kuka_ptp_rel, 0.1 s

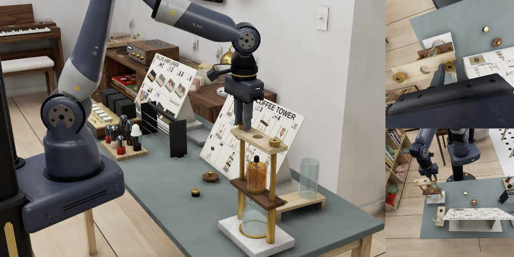R joints 42 31 81 0 69 150, 400 -309 320, -1 1 -100, 22 98 1, 27. Torso joints 573. Base. Camera -497 -1098 762, 63 69 -36, 73 -68 -2

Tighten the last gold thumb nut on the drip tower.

GRIP(41.7)
